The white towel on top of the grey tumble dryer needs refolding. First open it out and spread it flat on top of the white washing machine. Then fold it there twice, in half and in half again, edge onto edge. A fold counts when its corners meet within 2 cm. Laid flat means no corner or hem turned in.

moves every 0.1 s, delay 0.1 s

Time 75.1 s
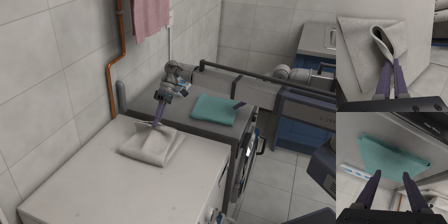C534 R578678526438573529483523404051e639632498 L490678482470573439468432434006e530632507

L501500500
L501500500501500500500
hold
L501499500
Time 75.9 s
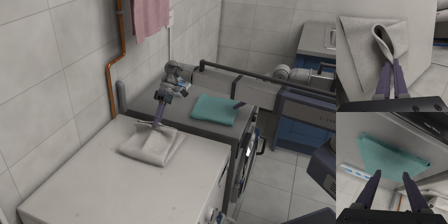C534 R578678526438573529483523404051e639632498 L490678482470574439468432434006e530632506

hold
hold
hold
hold
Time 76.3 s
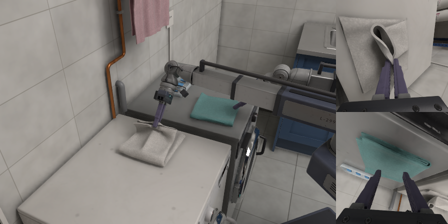C534 R578678526438573529483523404051e639632498 L490678482470574439468432434006e530632506

hold
L504505504504500498500
L507511507508500496500
L508515509511500494500
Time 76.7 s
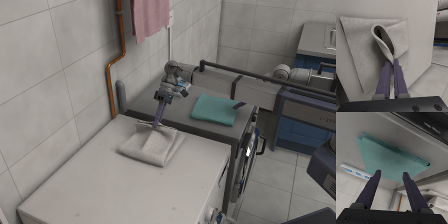C534 R578678526438573529483523404051e639632498 L491680483471576442467435432006e530632505

L508517510513500493500
L507517511514500493500
L506516510514500493500
L505512508512500494500
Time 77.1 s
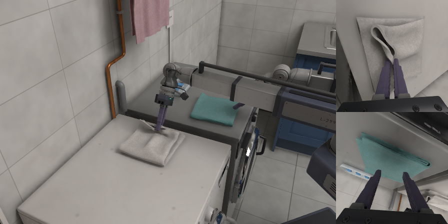C534 R578678526438573529483523404051e639632498 L493687487479587456461451422006e528632501

L503508505509500496500
L502503503505500498500
hold
hold
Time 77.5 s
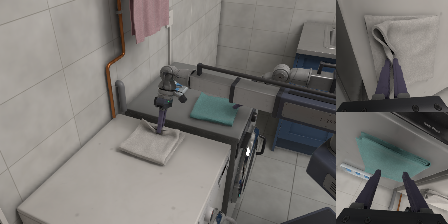C534 R578678526438573529483523404051e639632498 L494690489483592466459462417006e527632498

L501499500
hold
hold
L501499500500500500524
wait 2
L501499501
hold
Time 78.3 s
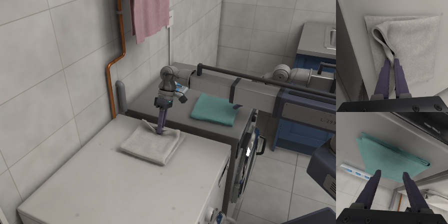C534 R578678526438573529483523404051e639632498 L494690489483592465459462417014e527632498

hold
L501498501499500501510
L505494507495500502500
L509489515491500505510
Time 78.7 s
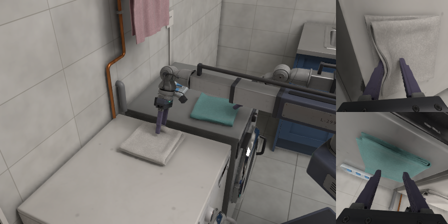C534 R578678526438573529483523404051e639632498 L494690489483592465459461417039e527632498

L512484522487500507500
L512479523484500508506
L509476518483500508500
L506474510483500509504
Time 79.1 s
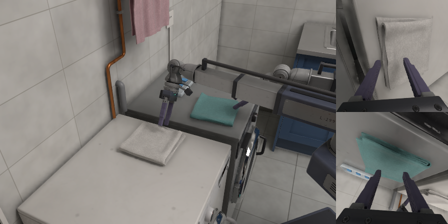C534 R578678526438573529483523404051e639632498 L498683497474582448464442427055e535632517

L503471504483500509500
L502470502483500508500
L501474502486500507500
L502480501490500505500
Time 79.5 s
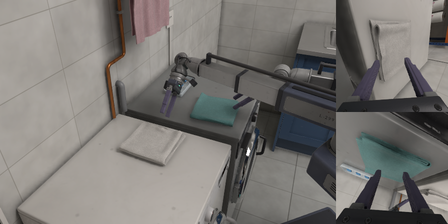C534 R578678526438573529483523404051e639632498 L499672499466564431472423443059e540632527

L502488500
L501495500498500501500
hold
hold
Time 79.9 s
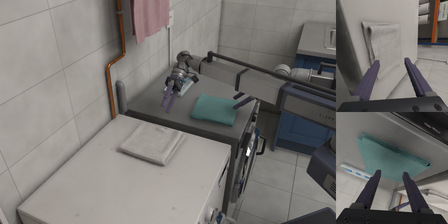C534 R578678526438573529483523404051e639632498 L499669500464558427474419448059e540632528

hold
hold
hold
hold
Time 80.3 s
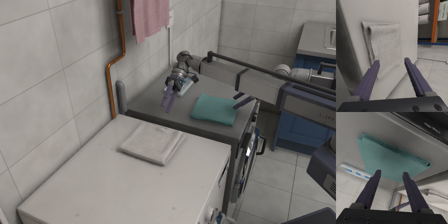C534 R578678526438573529483523404051e639632498 L499669500464558427474419448059e540632528

hold
hold
hold
hold
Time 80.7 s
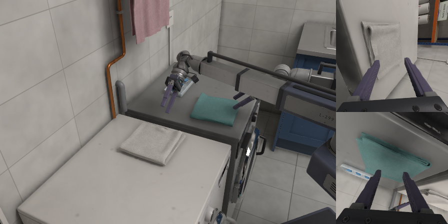C534 R578678526438573529483523404051e639632498 L499669500464558427474419448059e540632528

done
